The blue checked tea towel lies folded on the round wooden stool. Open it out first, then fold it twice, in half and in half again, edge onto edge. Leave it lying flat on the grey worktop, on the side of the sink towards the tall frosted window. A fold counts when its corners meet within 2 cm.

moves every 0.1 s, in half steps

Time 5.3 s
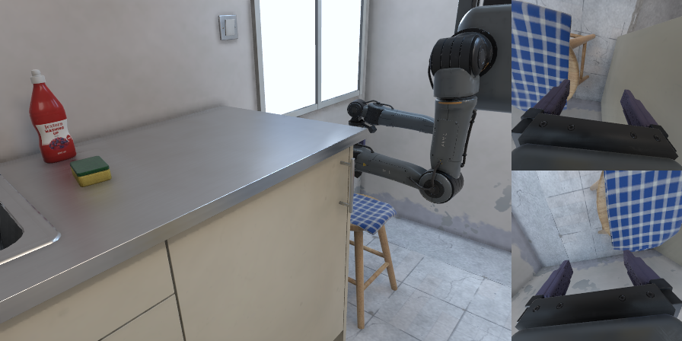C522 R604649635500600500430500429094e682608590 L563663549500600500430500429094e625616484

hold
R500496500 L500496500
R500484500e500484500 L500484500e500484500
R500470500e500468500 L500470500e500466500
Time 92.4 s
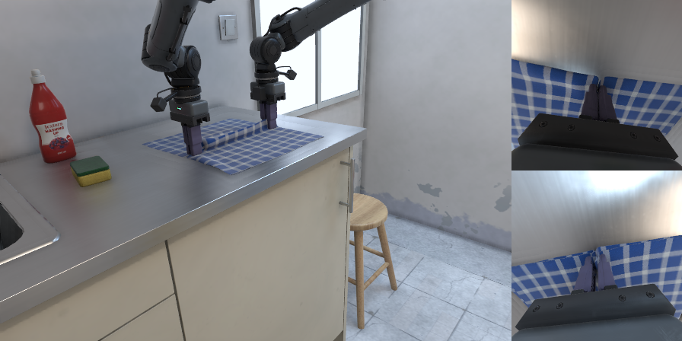C522 R506574509500600501570501429012e581480493 L459574461500600501429499570006e482480386

L504510493
hold
hold
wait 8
Re502504490
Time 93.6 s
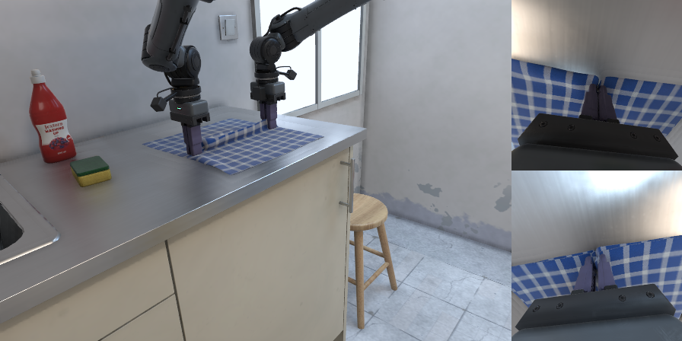C522 R506574509500600501570501429012e581480493 L459574461500600501429499570006e482480387

Re506512472
Re510518459
Re510518456
Re509516458
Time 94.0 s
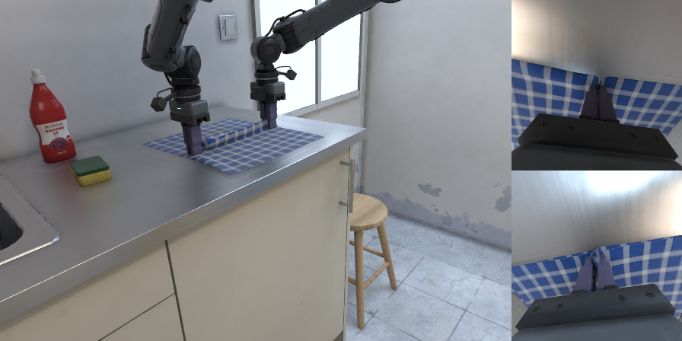C522 R506574509500600500570500429012e583483486 L459574461500600501429499570006e482480387

Re505514459
Re503512460
R506500497e505510465 L506500492
R507480496e512508472 L509480489
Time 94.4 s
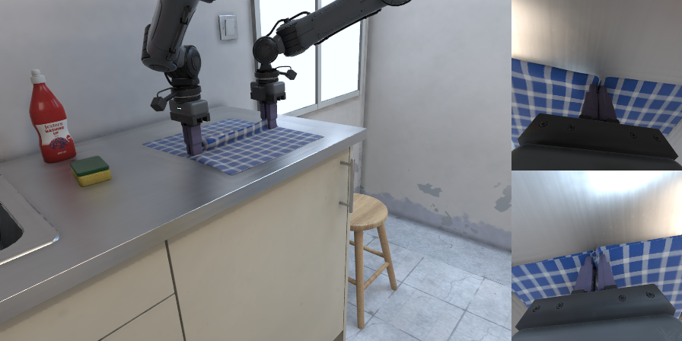C522 R507574508500600500570500429012e584486477 L459574460500600500429500570006e482480386

R509456494500500500500 L509456492
R507438496 L506438494
R510432493 L509432492
R513432490499498499500 L513430487
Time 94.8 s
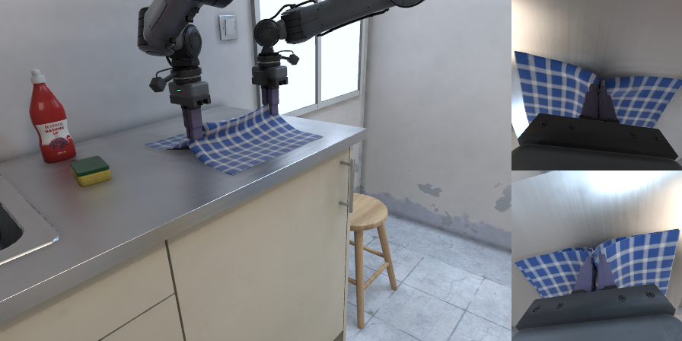C522 R509562507499600500570501429012e588487471 L461562458500600501429500570006e487483382

R519432485 L519430482
R523432478503500500500 L523432478500500503500e589518508
R531432469506500503500 L530432471501500504500e617518506
R541430462506500506500 L540432461503500506500e630512493
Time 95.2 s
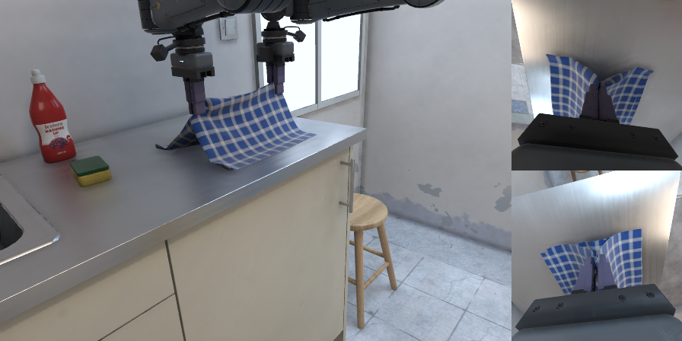C522 R514546502498600502571503430012e594488461 L466546454498600502429497570006e506487383

R546430458506500506500 L546430452504500507500e622502479
R546432452506500506500 L546430450504500507500e608496465
R547434451506500506500 L549434450506500506500e590492446
R554442447506500506500 L553440445506500506500e573490426
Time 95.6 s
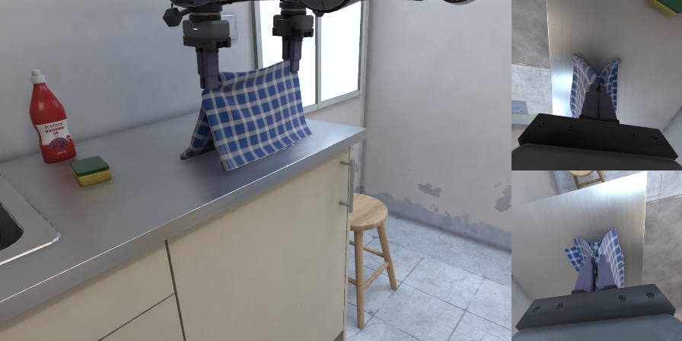C522 R524530492493600506571509430012e606487449 L476531443494600506429491570006e530487375

R557452444506500506500 L557450444506500506500
R559466443 L559466443
R560480444501500501500 L559478443501500501500
R560492441 L560490441
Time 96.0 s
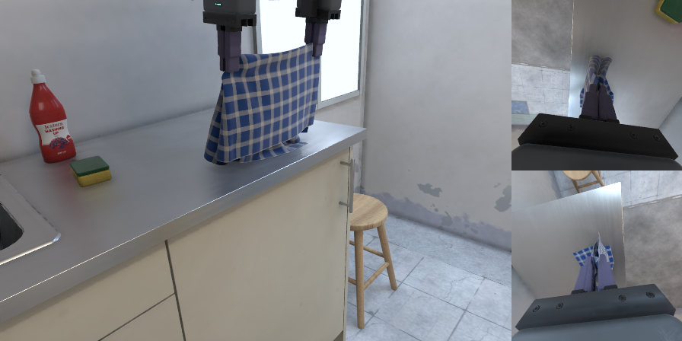C522 R537522480490599509570514430012e624482443 L489522430491599509429487570006e544482359

R562500440 L562500440
R559504440 L560504441
R557504441 L560504441e493470407
R559504443 L560504441e473470406
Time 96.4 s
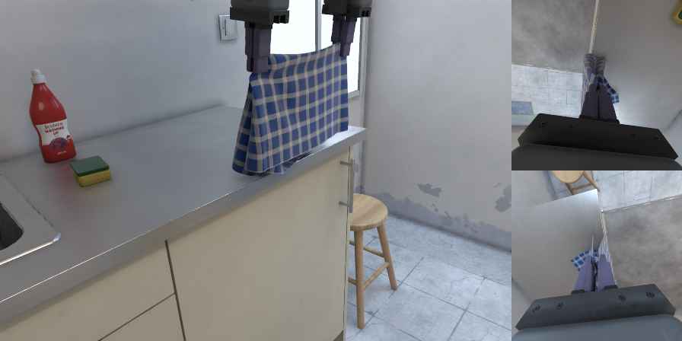C522 R550522467490599510570514430012e643475452 L502522417490599509429486570006e545476339

R554506447 L554504447e456472415
R542504457 L540504458e454480436
R527504473 L526502472e467488460
R513504487 L514502486
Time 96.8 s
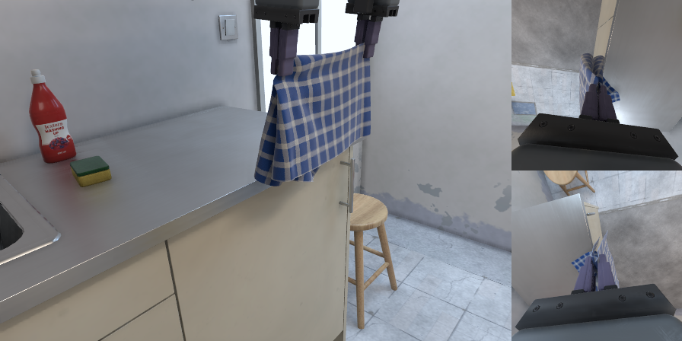C522 R560523457490599509570514430012e651469469 L512523408490599509429486570006e535471323

hold
R499500501
hold
hold
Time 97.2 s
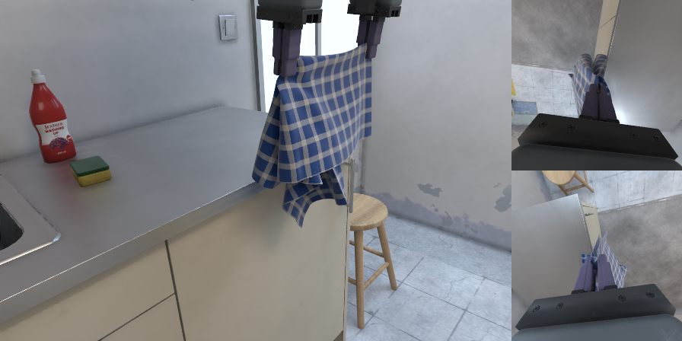C522 R560523457490599509570513430012e651469469 L512523407491599509429487570006e535471323

hold
hold
L499500501
hold
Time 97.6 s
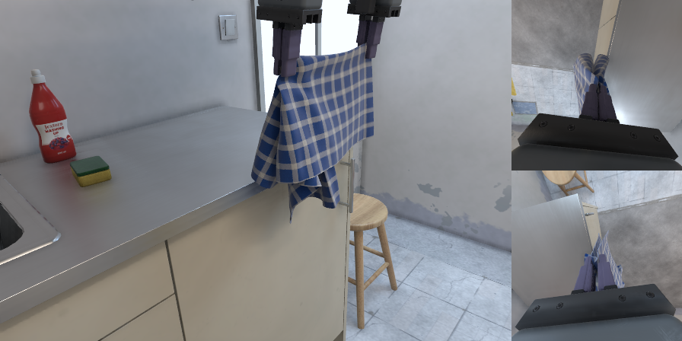C522 R560523457490599509570514430012e651469469 L512523407491599509429487570006e535471323

L499500501
hold
hold
hold
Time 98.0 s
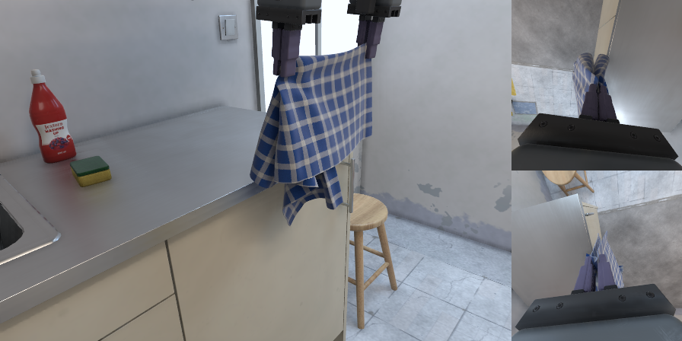C522 R560523457490599509570514430012e651469469 L512523407491599509429487570006e535471323

hold
hold
hold
hold
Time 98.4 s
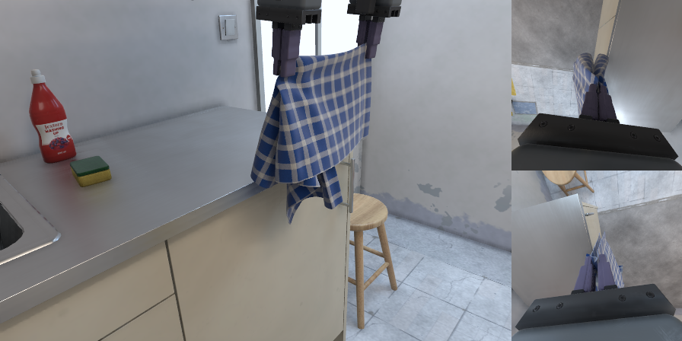C522 R560523457490599509570514430012e651469469 L512523408491599509429487570006e535471323

hold
hold
hold
hold
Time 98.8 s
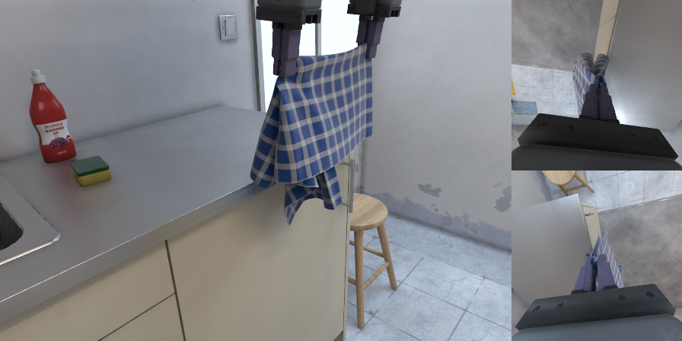C522 R560523457490599509570514430012e651469469 L512523408491599509429487570006e535471323

hold
hold
hold
hold
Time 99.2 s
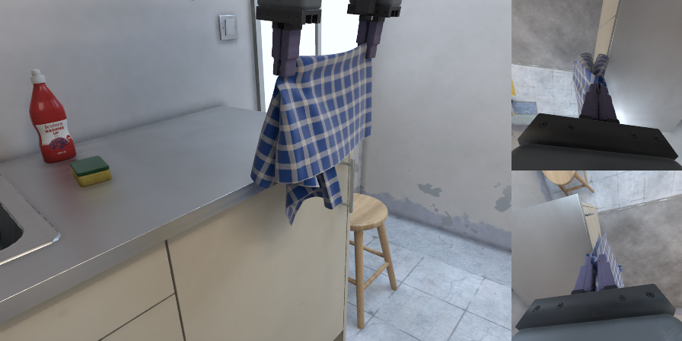C522 R560523457490599509570514430012e651469469 L512523408491599509429487570006e535471323

hold
hold
hold
hold
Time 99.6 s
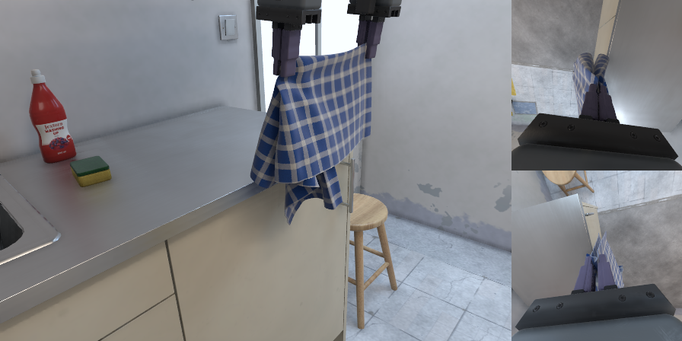C522 R560523457490599509570514430012e651469469 L512523408491599509429487570006e535471323

hold
R493520507500500497500 L494520508499500499500
R483542514497500494500 L487540518497500497500
R473554521494502494500 L477552525496500496500
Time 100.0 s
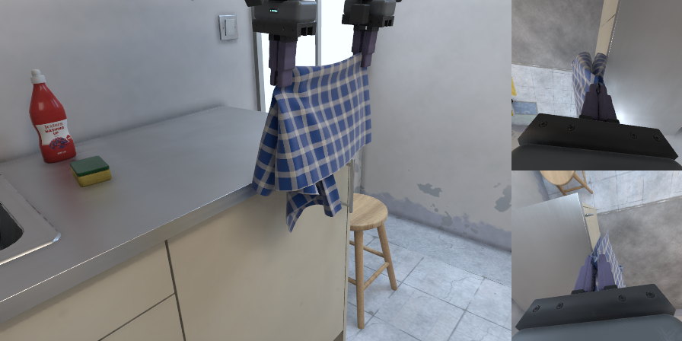C522 R558529459493599507571510430012e649471466 L510529410492599508429489570006e532474326

R469558525494502494500 L471560531494500494500
R460556536496500496500 L464558541494500494500
R451552547496500496500 L454552548494500494500
R447546552494500494500 L448546553494500494500
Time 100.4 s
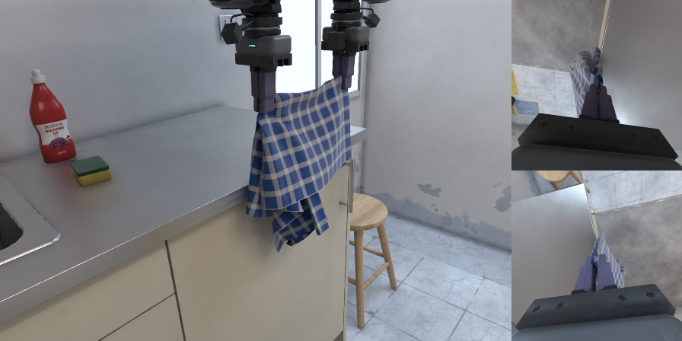C522 R549542467497600503571504429012e638478454 L501542419497600503429496570006e530481339

R443540556494500494500 L443540556494500494500
R441538557496500496500 L441536557496500496500
R443538559497500494500 L444538557496500496500
R443538559497500494500 L441538557496500496500
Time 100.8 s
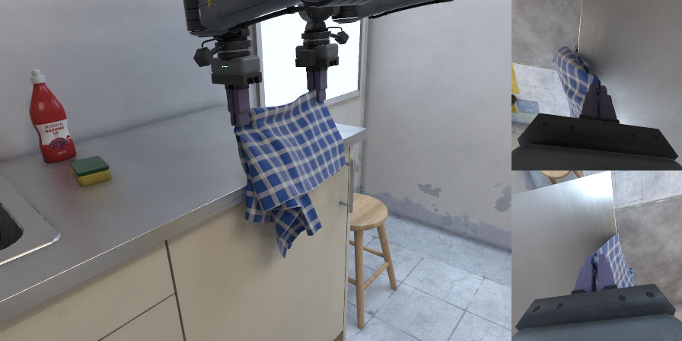C522 R536551480502600499571498429011e618485450 L489551432501600499429502570006e525487357

R441538557496500496500 L441536557496500496500
R443536556496500496500 L443536556496500496500
R444532557496500496500 L443532556496500496500
R446528556496500496500 L441526554496500496500
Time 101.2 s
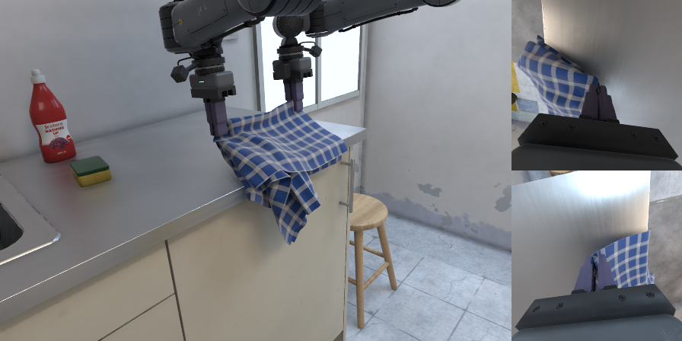C522 R523559493506600495571492430011e600488459 L476559445505600495429507570006e510488372

R446524553496500496500 L446520553496500496500
R447522552497502497500 L447518552496500496500
R446522553497502497500 L448518553497500497500
R448522553497500497500 L448516553497500497500
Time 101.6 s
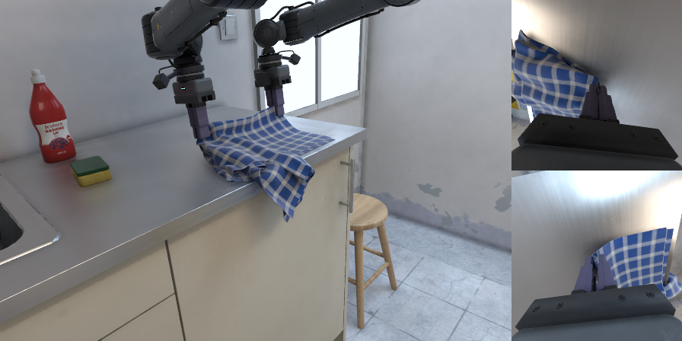C522 R511564504509599492570488429011e584486471 L464563456508599491429512570006e495485386

R446520553497500497500 L446516553496500496500
R447520552497500497500 L447516555496500496500
R447518552497500497500 L448516550497500497500
R458516541497500497500 L459512538497500497500
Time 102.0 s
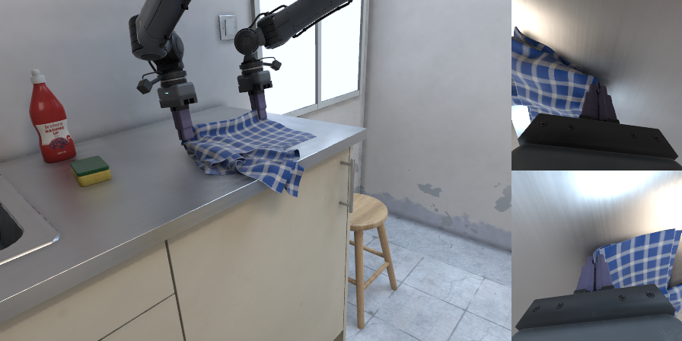C522 R499569516512599489570484430007e567479485 L452567468512599488430516569006e481474403

R471512528 L471508528
R489506514499500499500 L486506514
R499502504
hold
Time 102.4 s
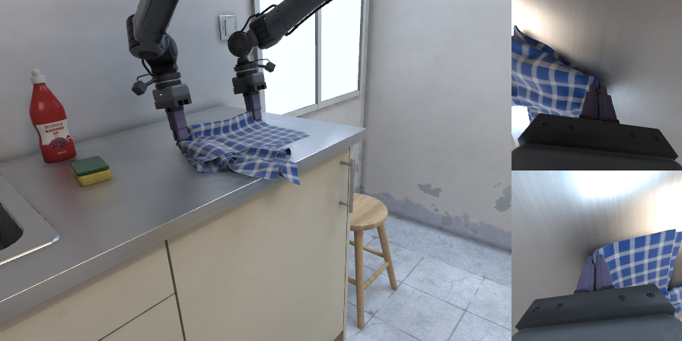C522 R497570518513598488569482430007e559473490 L450568470512599488430517569006e477468411

hold
hold
hold
hold
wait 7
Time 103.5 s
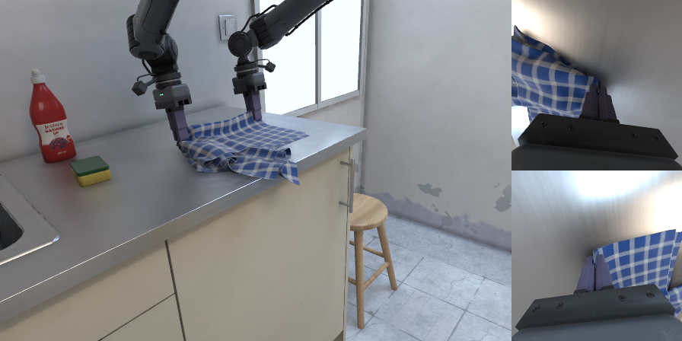C522 R497570518513598488569482430007e559473490 L450568470512599488430517569006e477468410

hold
hold
hold
hold
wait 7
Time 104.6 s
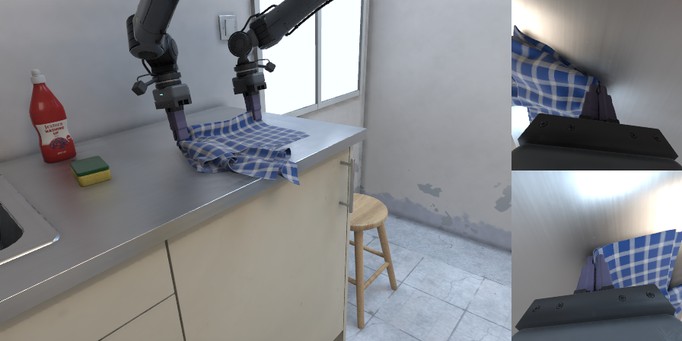C522 R497570518513598488569482430007e559473490 L450568470512599488430517569006e477468410

hold
hold
hold
hold
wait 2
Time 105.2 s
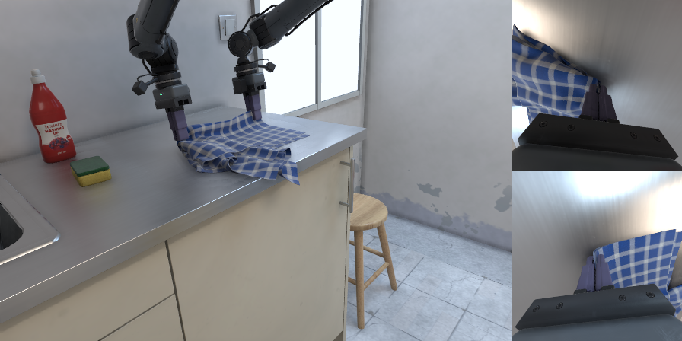C522 R497570518513598488569482430007e559473490 L450568470512599488430516569006e477468410

hold
hold
hold
hold
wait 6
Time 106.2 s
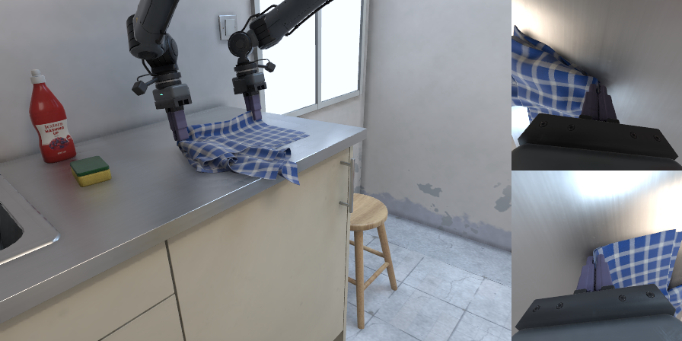C522 R497570518513598488569482430007e559473490 L450568470512599488430517569006e477468410

hold
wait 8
R500500500500500500522 L500500500500500500522
hold
hold
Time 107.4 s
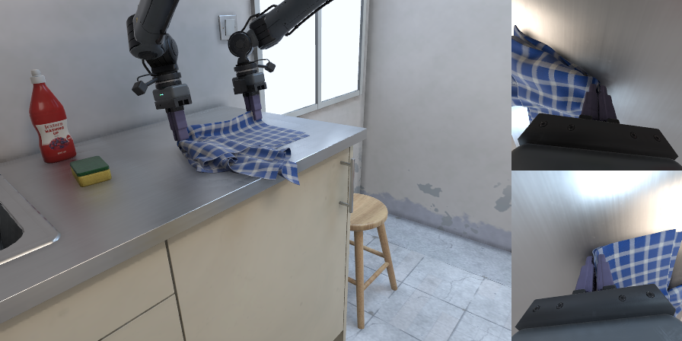C522 R497570518513598488569482430016e559473490 L450568470512599488430517569006e477468410

hold
hold
hold
hold
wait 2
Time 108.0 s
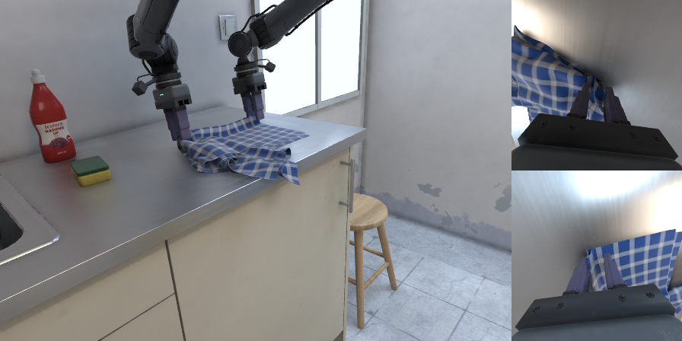C522 R497570518513598488569482430029e559473490 L450568470512599488430517569028e477468410

R491482506503500506500 L493480507503500503500
R487464510507500510505 L487462513507498507503
R494460506508506509500 L494462508507492507500
R504462496507512507508 L507466499507486507509
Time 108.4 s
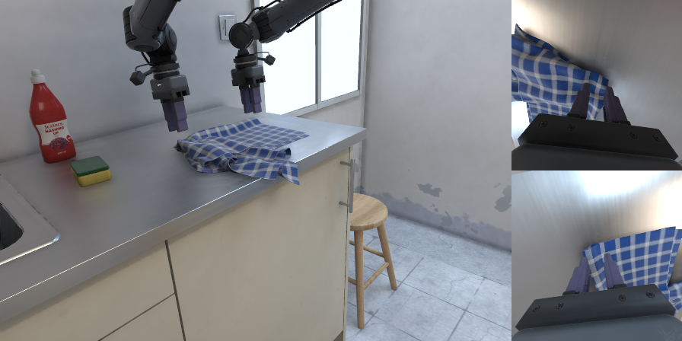C522 R495564520508599492569489428029e565477488 L448561472508599492428511568028e478472406

R516462485507522507500 L521468493506478509500
R527464476508530506513 L530470488506470509505
R536466471508532506500 L540476484504466507500
R537470469507532504500 L544480482504466507500
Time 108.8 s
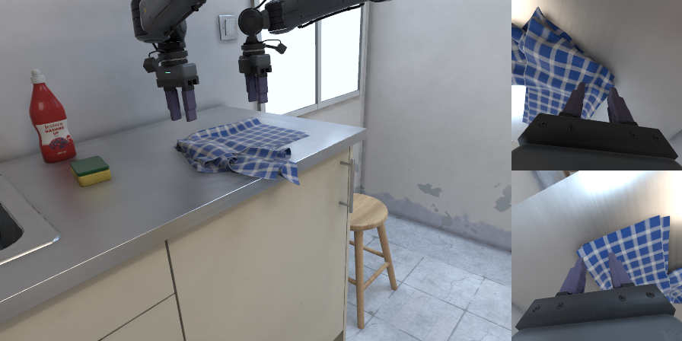C522 R500555515501600498554497416042e577484477 L454554470503600498415504552042e489480396

R537478469506534503500 L544488485503466506500
R534486472503536503500 L540494486503464503500
R533490474500536500500 L535498491501464501500
R533494474499534499505 L534502489500466500505
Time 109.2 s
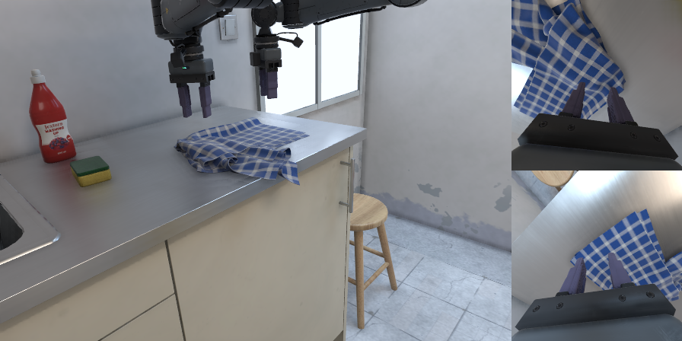C522 R508551509499600500529500404042e587487468 L463553467500600500404500527042e498485388

R534496472500534500500 L534504489500466500500
R536498471500534500500 L538506488500466500500
R537500469500534500500 L540508489500466500500
R536500471500536500505 L537508489500466500505
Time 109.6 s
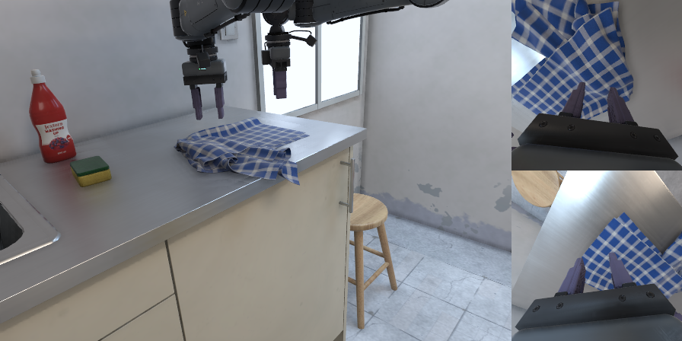C522 R516551503499600500503500400047e596488461 L471554464500600500400500501042e504487383

R537500472500536500497 L540508489500466500505
R537500472499534499500 L541510488500466500497
R537500469499534499500 L540508489500466500500
R537498469500534500500 L540508489500466500500
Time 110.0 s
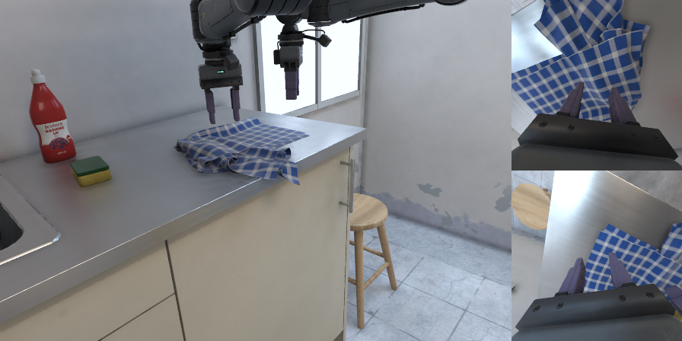C522 R524551496500600500476500403044e605488456 L480555462500600500403500474047e508488378

R536498471500534500500 L540508489500466500507
R537500472500534500500 L540510489500466500500
R536500471500534500500 L537508489500464500500
R537500469500534500500 L540508489500466500500
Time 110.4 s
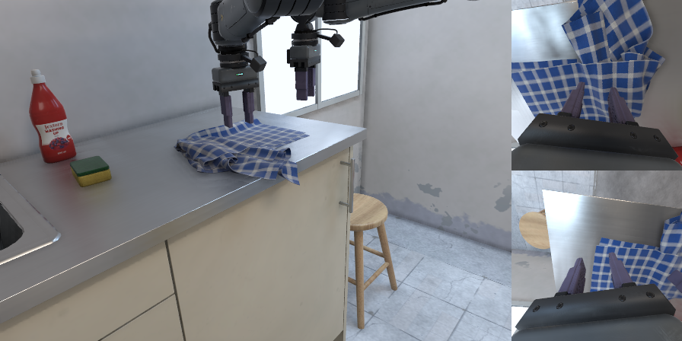C522 R532550490499600500451500413044e615486452 L489557460500600500414500449044e511488373

R534500472500534500500 L540508489500468500500
R531500475500530500500 L534506489500470500500
R526498481500524500500 L526506492500476500500
R517500486499516499500 L518504496500484500500
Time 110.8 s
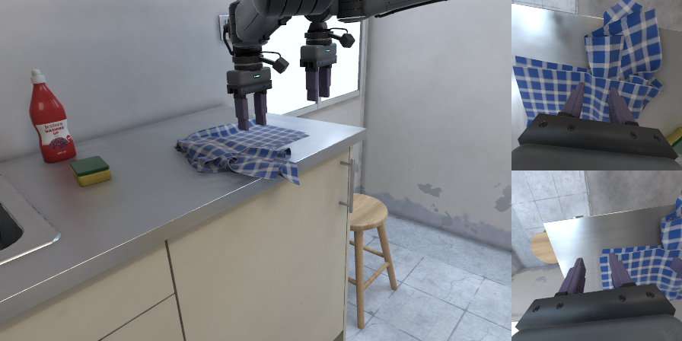C522 R539550484499600500432500426044e623484450 L496559457500600500427500431044e513488370

R509500494 L507502499500492500500
R501500499500502500500
L500500500
hold
